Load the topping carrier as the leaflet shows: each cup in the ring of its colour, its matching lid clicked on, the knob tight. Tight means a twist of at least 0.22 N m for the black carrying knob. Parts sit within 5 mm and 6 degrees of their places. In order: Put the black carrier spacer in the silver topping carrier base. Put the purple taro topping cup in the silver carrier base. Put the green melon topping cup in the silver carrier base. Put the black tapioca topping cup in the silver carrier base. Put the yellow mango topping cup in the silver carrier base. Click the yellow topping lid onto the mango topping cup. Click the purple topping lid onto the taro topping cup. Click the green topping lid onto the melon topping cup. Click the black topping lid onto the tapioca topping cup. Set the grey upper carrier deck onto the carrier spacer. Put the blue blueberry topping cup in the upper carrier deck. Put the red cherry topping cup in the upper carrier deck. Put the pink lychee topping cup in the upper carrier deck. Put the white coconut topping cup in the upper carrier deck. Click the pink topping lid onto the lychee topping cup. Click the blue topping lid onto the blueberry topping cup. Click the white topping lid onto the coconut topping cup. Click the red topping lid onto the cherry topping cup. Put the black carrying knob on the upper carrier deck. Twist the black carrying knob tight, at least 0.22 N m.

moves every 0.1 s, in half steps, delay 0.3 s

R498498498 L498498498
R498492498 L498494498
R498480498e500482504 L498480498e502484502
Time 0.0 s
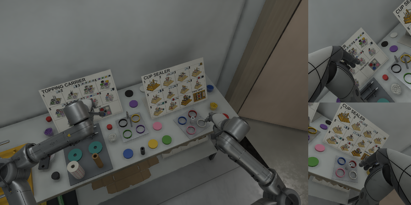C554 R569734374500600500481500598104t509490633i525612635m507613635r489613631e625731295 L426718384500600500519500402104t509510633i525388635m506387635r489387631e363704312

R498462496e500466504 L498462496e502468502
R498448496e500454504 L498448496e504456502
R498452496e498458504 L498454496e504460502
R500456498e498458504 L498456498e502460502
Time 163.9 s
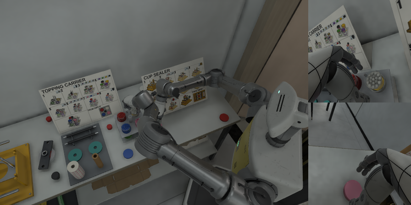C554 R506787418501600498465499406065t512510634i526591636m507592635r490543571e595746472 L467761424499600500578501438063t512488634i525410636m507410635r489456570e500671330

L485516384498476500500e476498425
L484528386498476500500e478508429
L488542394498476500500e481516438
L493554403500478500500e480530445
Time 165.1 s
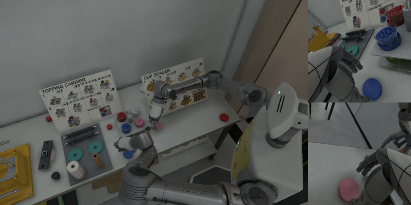C554 R503788418499600498465498406065t512510634i526591636m507592635r490543571e592748470 L461785372498600499596502473066t512490634i526409635m507408635r489456571e487679295

L502498498
hold
hold
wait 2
L500498500
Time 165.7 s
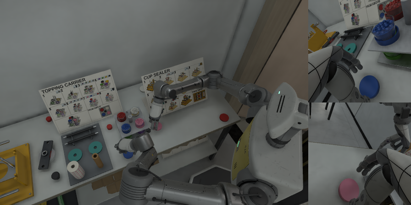C554 R503788418499600498465498406065t512510634i526591636m507592635r490543571e592748470 L461788372498600499596502473066t512490634i526409635m507408635r489456571e486682295

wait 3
R502514498
R502530498
R502536498
R502534498
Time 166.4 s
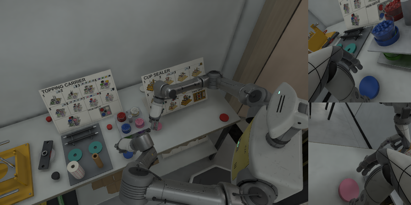C554 R503788418499600498465498406065t512510634i526591636m507592635r490543571e592748470 L461788372498600499596502473066t512490634i526409635m507408635r489456571e486682295

R502528498
R502520498
R502510496502500500500
hold
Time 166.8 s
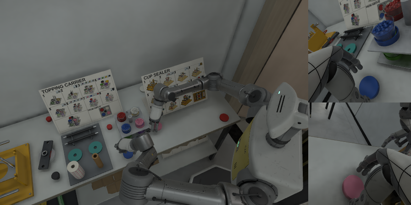C554 R503796418500600498465498406065t512510634i526591636m507592635r490543571e593751468 L461788372498600499596502473066t512490634i526409635m507408635r489456571e486682295

R502506498t501504500i500497500m500497500
Rt501506500i500495500m500495500
hold
Rm500495500
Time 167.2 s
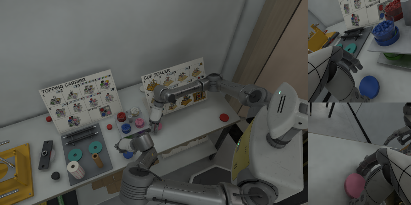C554 R503798418499600499465499406066t512509634i526591636m507591635r490543571e593752468 L461788372498600499596502473066t512490634i526409635m507408635r489456571e486682295

Rt501506500i500495500m500495500
Rm500495500
Rm500495500
Rt501506500i500495499m500495500
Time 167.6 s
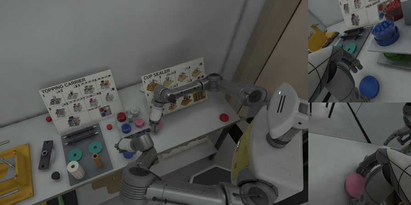C554 R503798418499600499465499406062t512510634i526589636m507586635r490543571e593752468 L461788372498600499596502473066t512490634i526409635m507408635r489456571e486683296

Rt500502500i499495500m500501500
Ri500495500m500501500
Ri500496500
Ri500495500
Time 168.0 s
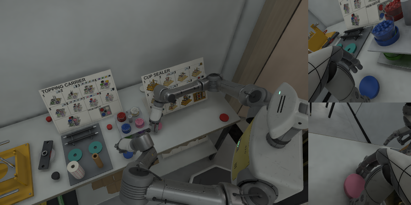C554 R503798418499600499465499406057t512510634i526585635m507582635r490543571e593752468 L461788372498600499596502473066t512490634i526409635m507408635r489456571e486683295

hold
Ri500495500
Ri500495500
hold
Rt500504501i500499500m500499500
Rt501506501i499498500r500500499
R504504500r500500497
R502498498m500499500
R502486498t500505500
R502468498
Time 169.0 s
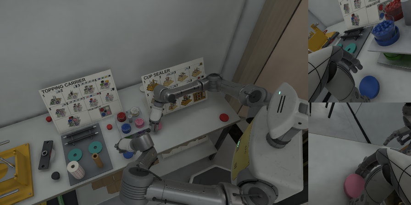C554 R503797418499600499465499406056t512510634i526582636m507583635r490543571e593752468 L461788372498600499596502473066t512490634i526409635m507408635r489456571e486682295

R502446498 L502498498
R502426498t500504499i500497499r500501499
R498418498
R490426495
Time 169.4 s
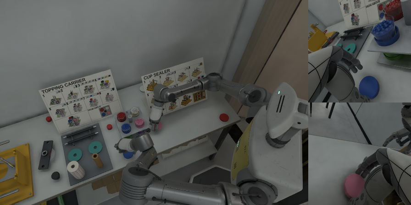C554 R503795418500600499465499406055t512512634i525582636m507583635r490543568e592751469 L461788373498600499596502473066t512490634i526409635m507408635r489456571e486682295

R477432491498506498500
R455428485498514498500
R438420481500520500500
R426418480500522500500t499504500
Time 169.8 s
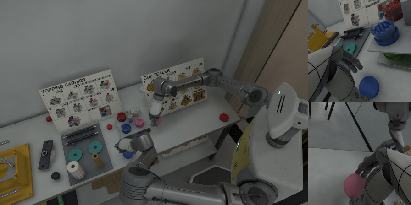C554 R503780418499600499465499406054t512512634i526582635m507583635r490544567e590744472 L461788373498600499596502473066t512490634i526409635m507408635r489456571e486682296

R424428480500522502500
R426444480500520502500t499504500
R438464481500518502500t499504500
R457486485502512502500t499504500 L502498498
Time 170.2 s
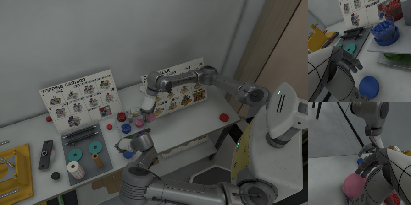C554 R490764415500600498454499411054t512512634i526582635m507583635r490544567e578737469 L461788373498600499596502473066t512490634i526409635m507408635r489456571e486683296

R477500491502506502500t499504500
R490502495t499504500
Rt499504500
Rt499504500
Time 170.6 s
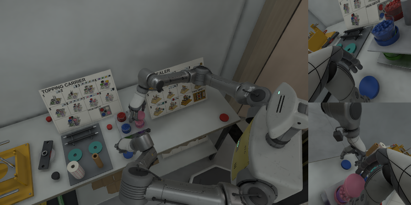C554 R477756411500600498443499418055t512511634i526582635m507583635r490544567e567732464 L461789372498600499596502473066t512490634i526409635m507408635r489456571e486682296

Rt499504500
Rt499504500
Rt499504500
R502498500t499504500
Rt499504500
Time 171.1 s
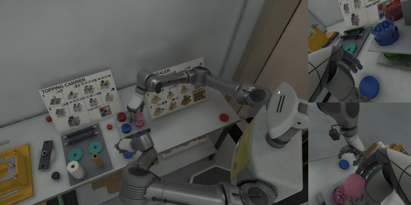C554 R475756411499600499443498418055t512511634i526582635m507583635r490544567e566732463 L461788372498600499596502473066t512490634i526409635m507408635r489456571e486682295

Rt499504500
Rt499504500
Rt499504500
R502500498t499504500 L502500498
R504506498t499504500 L500512496
R504514498t499504500 L498528496
R504526498t499504499 L500536496502500500500
R502534498t499504499 L502536498
